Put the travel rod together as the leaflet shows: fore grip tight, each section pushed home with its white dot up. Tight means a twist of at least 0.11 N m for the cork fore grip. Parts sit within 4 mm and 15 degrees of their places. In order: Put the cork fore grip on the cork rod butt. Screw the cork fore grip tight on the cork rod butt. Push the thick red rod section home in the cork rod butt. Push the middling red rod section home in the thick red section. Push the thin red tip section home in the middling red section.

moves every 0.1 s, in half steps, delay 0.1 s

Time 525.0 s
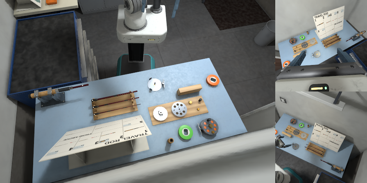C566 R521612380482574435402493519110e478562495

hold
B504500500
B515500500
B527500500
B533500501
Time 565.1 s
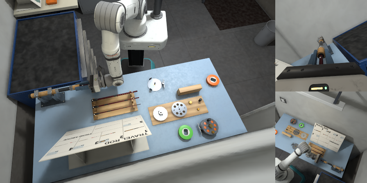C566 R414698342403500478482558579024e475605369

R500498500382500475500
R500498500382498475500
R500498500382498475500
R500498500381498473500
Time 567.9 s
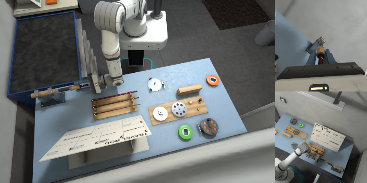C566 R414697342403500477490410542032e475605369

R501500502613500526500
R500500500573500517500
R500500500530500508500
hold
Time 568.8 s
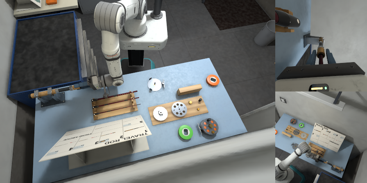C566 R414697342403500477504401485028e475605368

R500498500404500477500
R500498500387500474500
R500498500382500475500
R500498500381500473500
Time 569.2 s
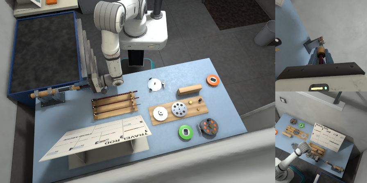C566 R414698342403500477489413548024e475605369

R500498500381500473500
R500498500382500475500
R500498500382500475500
R500498500381500473500
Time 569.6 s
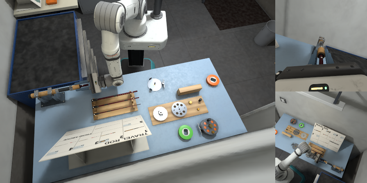C566 R414698342403500477478478595024e475605368

R500498500381498473500
R500498500382498475500
R500498500384498474500
R500498500384498474500
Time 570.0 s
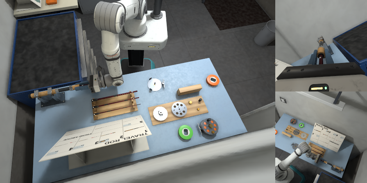C566 R414698342403500477482558580024e475605369

R500498500381498473500
R500498500381500473500
R500498500381500473500
R500498500382498475500
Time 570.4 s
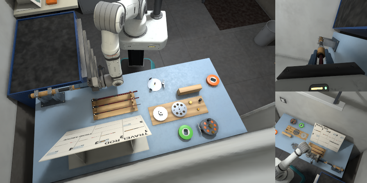C566 R414698342403500478498599512024e475605369

R500498500390498475500
R500498500428500484500
R500498500469500495500
hold
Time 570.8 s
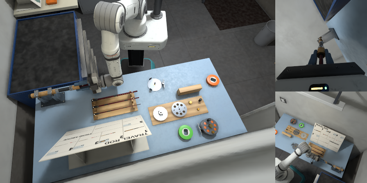C566 R414698342403500477511587452024e475605368

hold
R500498500503500500515
R500498500512500504509
R500498500551500513500
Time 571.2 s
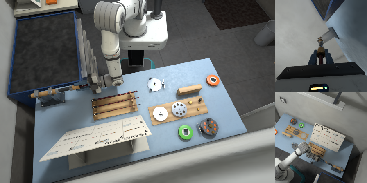C566 R414697342403500477511588454032e475604369

R500500500591500522500
R500500500616500526500
R501500502619500527500
R501500502622500527500
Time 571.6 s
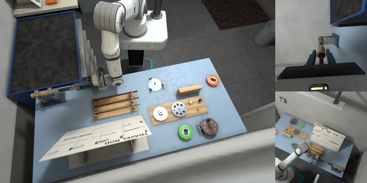C566 R414697342403500477495597522033e475605369

R500500500622500527500
R500498500620500528500
R500498500620500528500
R500500500620502528500
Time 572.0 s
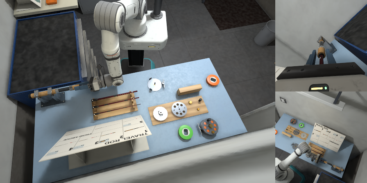C566 R414697342403500477479546586033e475604369

R500500500620502528500
R500500500620500528500
R500500500622500527500
R498500501622500527500
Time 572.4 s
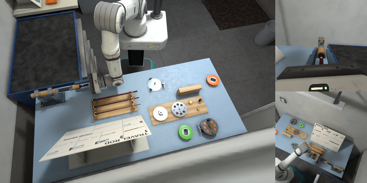C566 R414697342403500477479463591033e475605368

R500500500619500527500
R500498500619500527500
R501498502620500528500
R500500500622500527500
